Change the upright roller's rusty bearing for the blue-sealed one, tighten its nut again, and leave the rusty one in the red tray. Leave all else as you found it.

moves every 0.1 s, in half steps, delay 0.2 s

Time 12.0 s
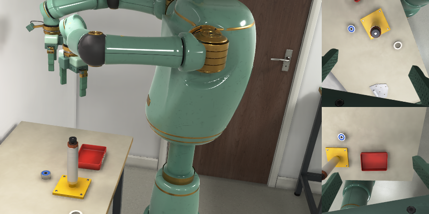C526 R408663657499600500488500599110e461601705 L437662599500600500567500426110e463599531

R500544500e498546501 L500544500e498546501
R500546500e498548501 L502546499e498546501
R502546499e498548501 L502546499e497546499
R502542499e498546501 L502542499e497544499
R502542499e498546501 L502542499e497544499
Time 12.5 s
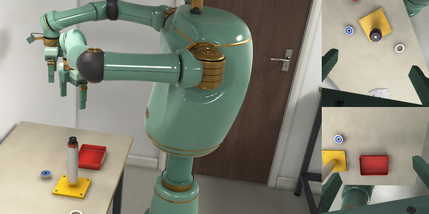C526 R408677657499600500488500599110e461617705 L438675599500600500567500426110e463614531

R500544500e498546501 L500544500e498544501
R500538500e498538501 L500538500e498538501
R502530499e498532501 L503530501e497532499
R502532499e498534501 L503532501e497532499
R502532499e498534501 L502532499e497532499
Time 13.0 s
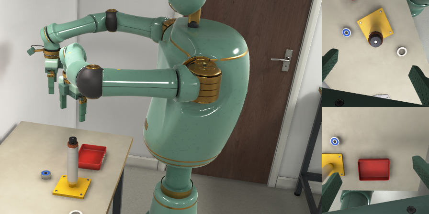C526 R408688657499600500488500599110e461628706 L437686599499600500567500426110e462625531

R501530502e498532501 L500530500e497530499
R501528502e498530501 L500526500e496530500
R502528499e496532502 L502528499e496530500
R502526499e497534504 L502526499e495530498
R500518500e500526504 L500520500
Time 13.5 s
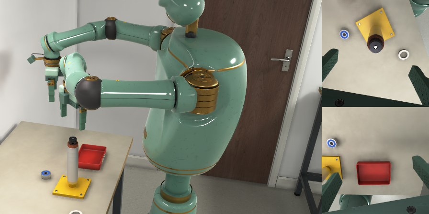C526 R408696657499600500488500599110e460637706 L438695599500600500567500426110e461633530

R500510500e497512499 L500510500
Re500502500
hold
hold
R502500499 L502500499
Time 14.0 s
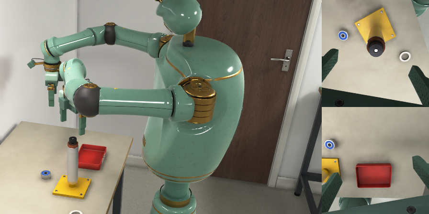C526 R408700657499600500488500599110e460640707 L437698599499600500567500426110e461636530

hold
L502502499500518500491
L502504499500554500500
L502506499500586500483
L502512499500604500500
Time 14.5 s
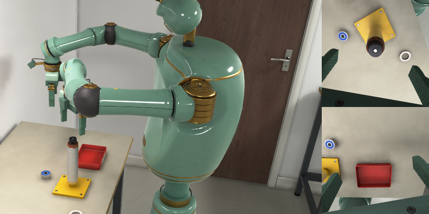C526 R408700657499600500488500599110e460640707 L438698599500600500559500419101e461638530

L502514499500612500482
L502512499500612500500
L502512499500612500492
L503512501500614500500
L503512501501616502491
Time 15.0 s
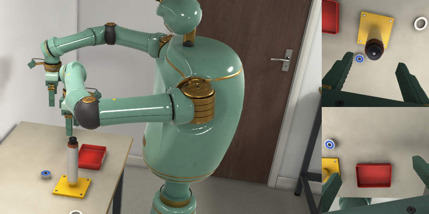C526 R408700657499600500488500599110e460640707 L438701598500600500464500407059e462649530

L500510500501616502500
L502508499500604500500
L502506499500586500500
L502504499500562500500
L500502500500528500500
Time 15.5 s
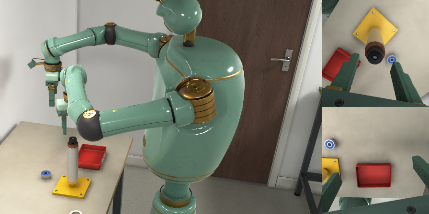C526 R408700657499600500488500599110e460640707 L438704598500600500403500475050e464658531

hold
L502500499500500500500
hold
L501506502
L502518504
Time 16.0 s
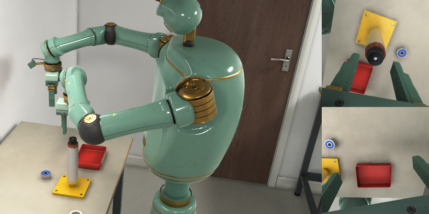C526 R408700657499600500488500599110e460640707 L438705598500600500400500504050e464660531

L502528504
L499534503
L500530500
L500518500
L500508500500500500460
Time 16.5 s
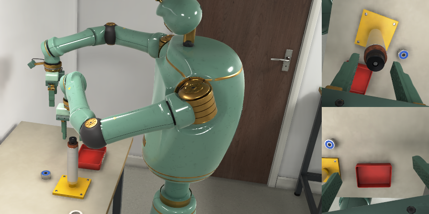C526 R408700657499600500488500599110e460640707 L438712599501600500400501503050e466665533

L500504500500500500460
L502500499500500500460
L500500500501500502490
L500500500500492500490
L502500499500476500490
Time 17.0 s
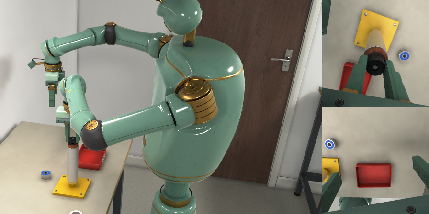C526 R408700657499600500488500599110e460640707 L438713599501600500400501504026e466666533

L502500499500448500500e499496498
L502500499500412500500
L502500499500388500500
L502500499500380500500
L503500501500380500500
